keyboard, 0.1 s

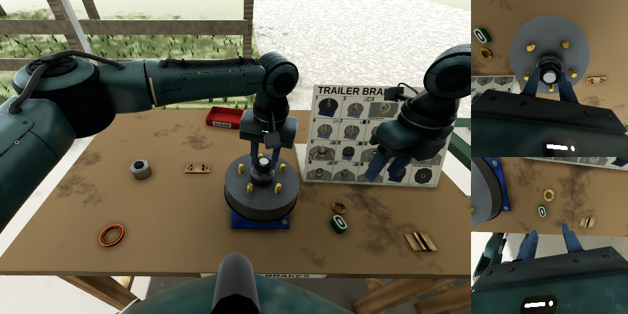R 307 326 292, 0 100 0, 97 0 26, 48. L 68 357 354, 0 100 0, -95 0 31, 35. Base. Head 0 44. Camera 1338, 0 70 72, 100 0 0

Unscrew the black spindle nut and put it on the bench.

L> q11 x10
